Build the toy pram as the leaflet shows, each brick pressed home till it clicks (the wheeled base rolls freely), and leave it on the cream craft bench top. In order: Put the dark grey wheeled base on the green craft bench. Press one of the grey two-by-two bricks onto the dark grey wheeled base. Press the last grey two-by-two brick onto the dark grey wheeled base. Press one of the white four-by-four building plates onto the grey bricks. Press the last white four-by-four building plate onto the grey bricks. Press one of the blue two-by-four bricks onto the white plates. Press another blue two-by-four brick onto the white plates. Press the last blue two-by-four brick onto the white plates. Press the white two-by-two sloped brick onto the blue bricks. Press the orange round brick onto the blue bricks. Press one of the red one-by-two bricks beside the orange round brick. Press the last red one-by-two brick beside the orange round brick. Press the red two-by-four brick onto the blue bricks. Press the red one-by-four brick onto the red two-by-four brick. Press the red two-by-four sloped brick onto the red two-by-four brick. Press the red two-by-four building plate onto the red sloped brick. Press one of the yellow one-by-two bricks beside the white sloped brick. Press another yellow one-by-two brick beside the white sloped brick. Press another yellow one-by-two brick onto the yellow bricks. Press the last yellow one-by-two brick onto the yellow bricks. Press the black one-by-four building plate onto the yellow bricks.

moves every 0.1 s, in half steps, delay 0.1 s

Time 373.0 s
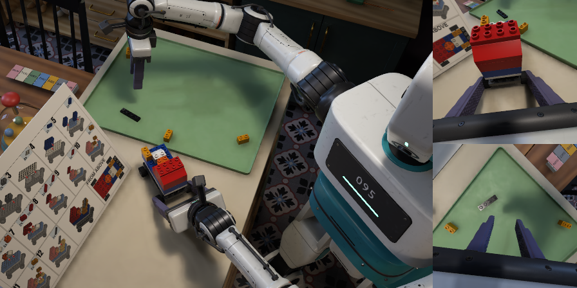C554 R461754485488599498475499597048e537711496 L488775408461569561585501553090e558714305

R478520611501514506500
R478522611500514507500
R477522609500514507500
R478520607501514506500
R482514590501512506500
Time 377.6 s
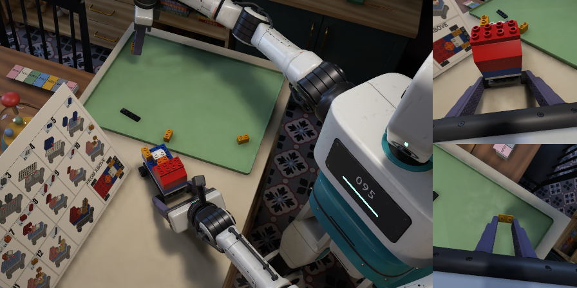C554 R459760520479598499491499600030e538714496 L488775408461569561585501553090e558714305

R565484410499486498500e562534510
R558490407498486497500e560510515
R551492402498484497500e544502511
R542492398496484498500e532502507
R534490398496484498500e520492507
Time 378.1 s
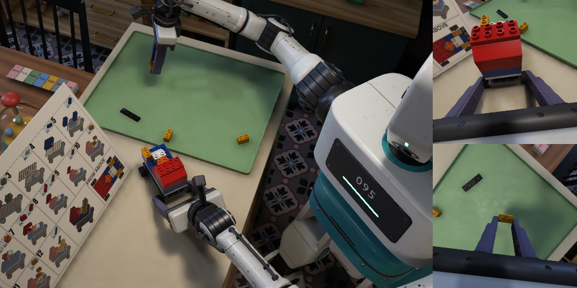C554 R474756499480598498480498598030e553722498 L488775408461569561585501553090e558714305

R528490395496484498500e505492504
R523490391496484498500e491494501
R520490390497484499500
R519488388497484499500
R515488389497484499500
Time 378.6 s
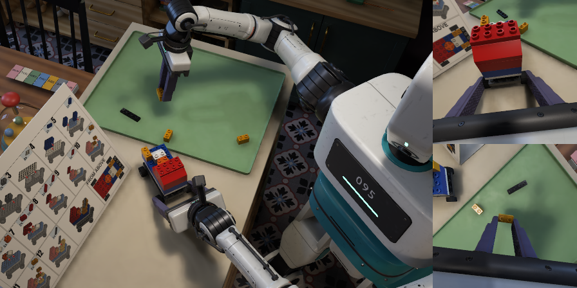C554 R483753469480598494465498594030e555721499 L488775408461569561585501553090e558714305

R510488389497484499500
R509490390497486499500
R511492393497486499500
R509492410497488499500
R507494430497490499500
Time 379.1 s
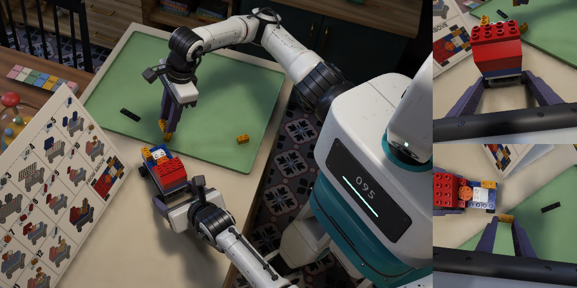C554 R486750440481598492452498588030e542713498 L488775408461569561585501553090e558714305

R504496460
R501498486
R501500497
hold
hold
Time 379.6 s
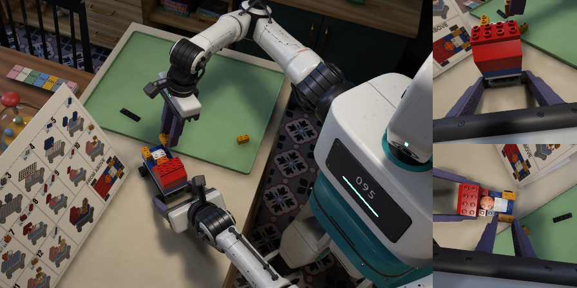C554 R487749431482598490449499586030e536707497 L488775408461569561585501553090e558714305

hold
hold
R498508501
R497518502
R497520499
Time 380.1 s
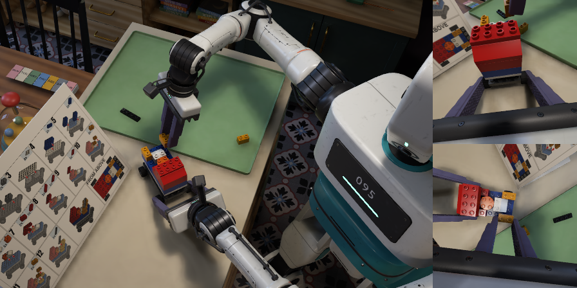C554 R487749431482598490449499586030e536708497 L488775408461569561585501553090e558714305

R499518498
R500514500
R498510501e504494502
R497506499
R496504498
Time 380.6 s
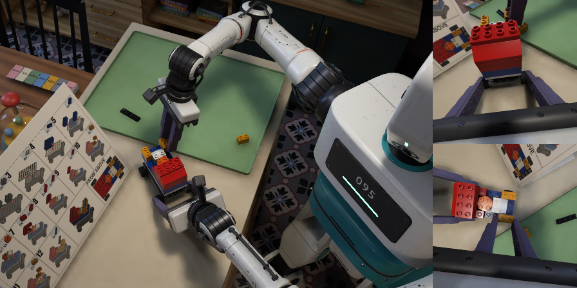C554 R486754431482598490449500586030e537708497 L488775408461569561585501553090e558714305

hold
hold
R499500503
R498500504
R497500499
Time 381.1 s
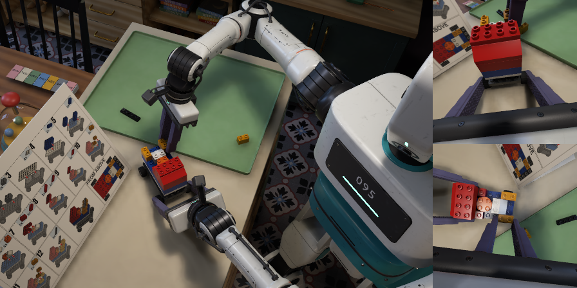C554 R486754431482598490449499586030e537707497 L488775408461569561585501553090e558714305

R500500496
R501502495
R504502495
R504502500
R503502505
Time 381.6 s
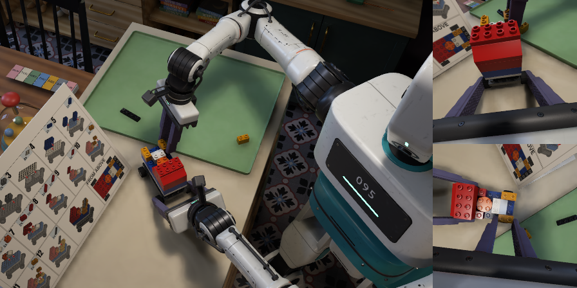C554 R486755430482598490449499586030e537707497 L488775408461569561585501553090e558714305

R500502507
R498502504
hold
R499502498
R499504498
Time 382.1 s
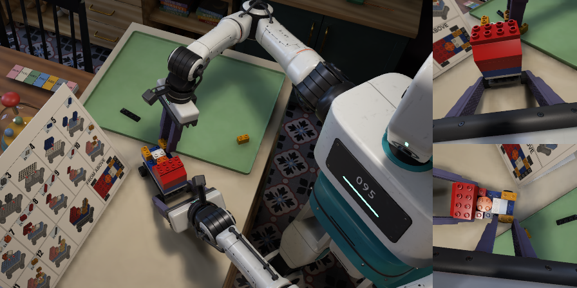C554 R486755431482598490449500586030e538708497 L488775408461569561585501553090e558714305

R499506498
R500510500
R500510500
R500508500
hold
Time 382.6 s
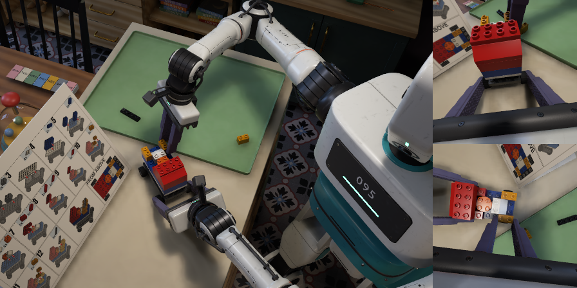C554 R486756431482598490449499586030e538708497 L488775408461569561585501553090e558714305

hold
hold
R500502500
R497498499
hold
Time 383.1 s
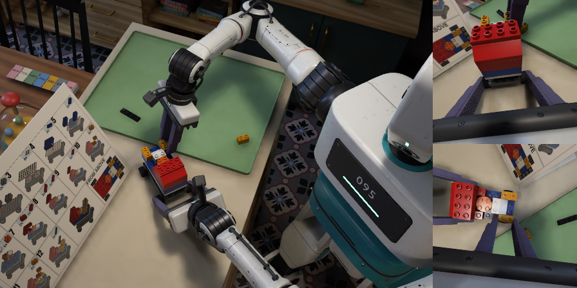C554 R486756430482598490449499586030e538708497 L488775408461569561585501553090e558714305

hold
hold
R500498500
R500498500500500500514
R500498500500500500509
hold
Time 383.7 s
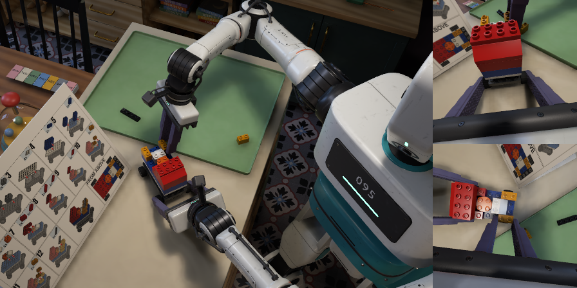C554 R486755430482598490449499586031e537707497 L488775408461569561585501553090e558714305

hold
hold
hold
R500496500
R502478499
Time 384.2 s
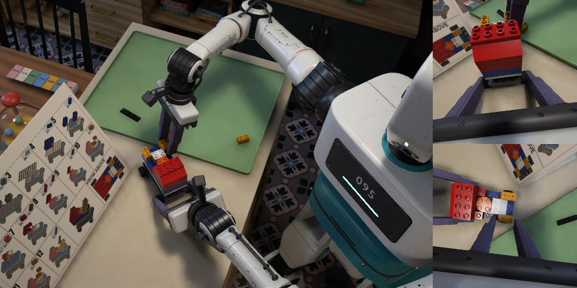C554 R486755430482598490449499586040e537707497 L488775408461569561585501553090e558714305

R504458500
R528458509502502492500
R557468522506506483500
R579494530509508476500
R591520534511508472500
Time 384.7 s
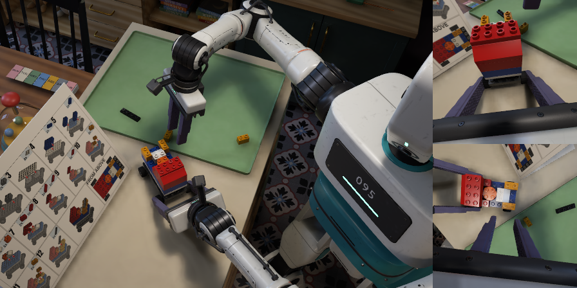C554 R494746433490599493451501587040e537707497 L488775408461569561585501553090e558714305

R594532537513508471500e531522509
R594536537513508471500e536520509
R595538539513508471500e541514510
R594536540513506471500e547500516
R593532538514506473500e547488516
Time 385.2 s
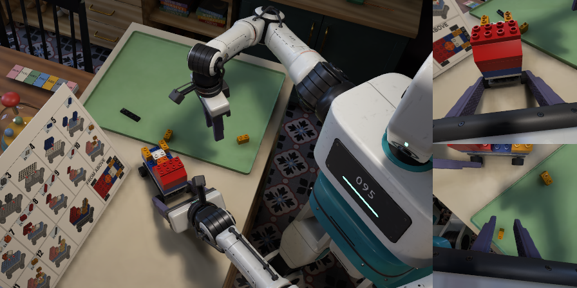C554 R519755443515599504458503591040e546713499 L488775408461569561585501553090e558714305

R589530535513508476500e548486513
R573524529511506479500e539488511
R552518520510504485500e523490507
R527510510
R508504502501500497500
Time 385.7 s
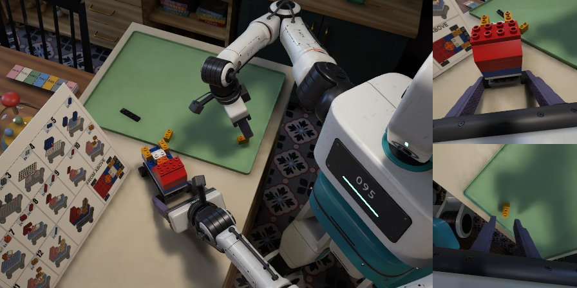C554 R537761450532594512463501593040e557711502 L488775408461569561585501553090e558714305

R502500499499500498500
hold
hold
R498524501e502512496
R497546499e501514495
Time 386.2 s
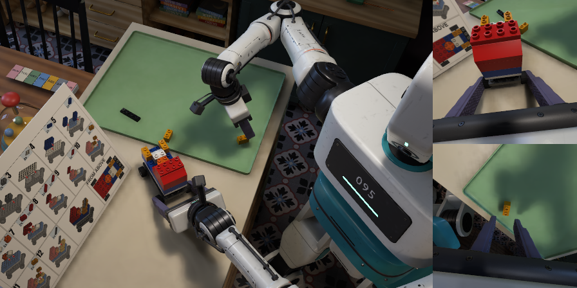C554 R538762450534593512463501593040e558711503 L488775408461569561585501553090e558714305

R497550499e502510496
R497540499e501512495
R499522498e502510496
Re503506498
hold
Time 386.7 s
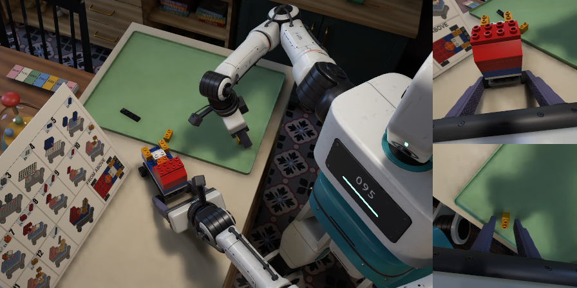C554 R537772450534593512463501593040e558714502 L488775408461569561585501553090e558714305

hold
R500500500
R500500500500500500460
hold
hold
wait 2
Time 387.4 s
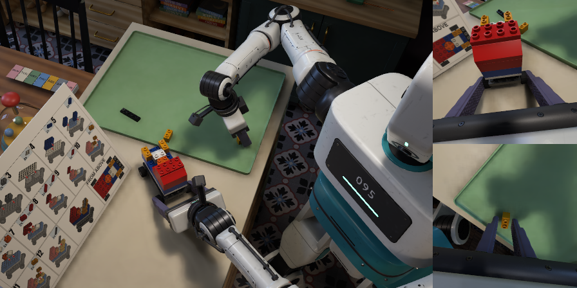C554 R537772450534593512463501593018e559714502 L488775408461569561585501553090e558714305

hold
R500496500
R500474500
R497448499500502500500e491494501
R481430492501512502500e474476504
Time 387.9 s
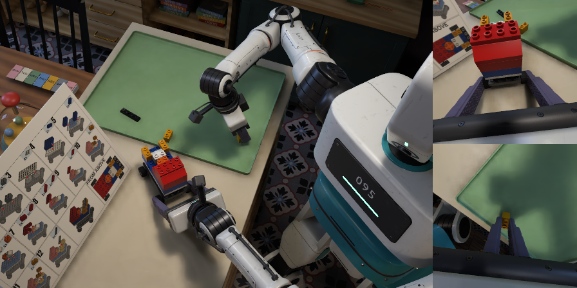C554 R537769450534593512463501593015e559715502 L488775408461569561585501553090e558714305

R463424485502522503500e455456503
R448432480501530506500e451456499
R441444479501534506500e453466495
R439452480500536504500
R441456479499536505500
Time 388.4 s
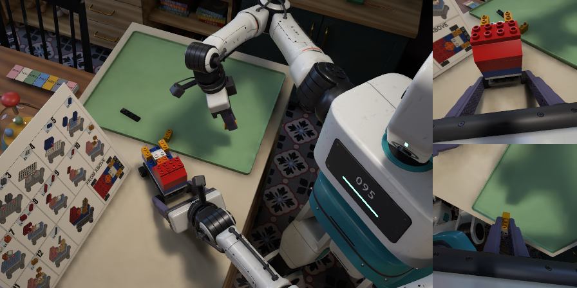C554 R525750445531595505487499599014e549706502 L488775408461569561585502553090e558714305

R442464477499536505500
R443470476500536504500e462492488
R443478476499536503500e463498485
R442486477499536503500e469494488
R442492477499536503500e472486489
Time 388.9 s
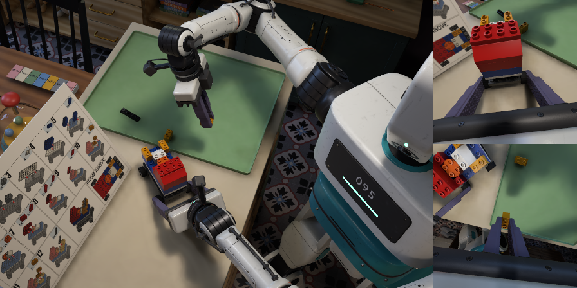C554 R508742438528596494522500598014e538703498 L488775408461569561585501553090e558714305

R442494477498536504500
R441498479497536502500
R442498481497536499500
R441502479497536499500
R442504477497536499500
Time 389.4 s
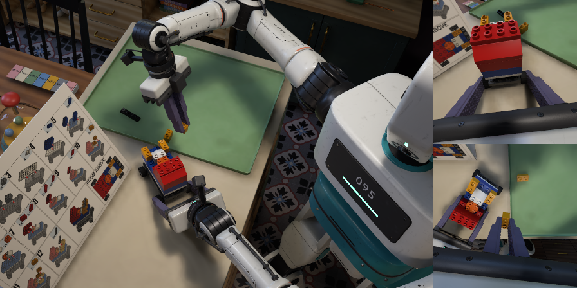C554 R491741433524596483554501584014e530698495 L488775408461569561585501553090e558714305

R442508477496536498500
R442510477496534498500
R443512478496534498500
R445512479495534496500
R455512483495528496500
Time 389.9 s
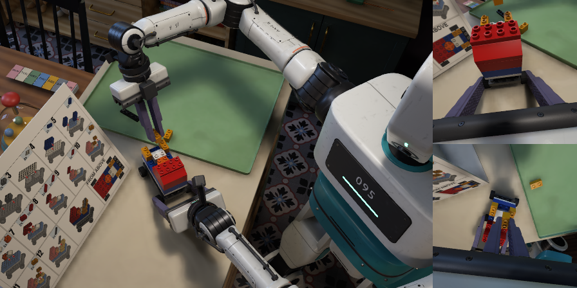C554 R474743427520594473578501562014e524692491 L488775408461569561585501553090e558714305

R466508486496520498500
R481506492500512500500
hold
hold
hold
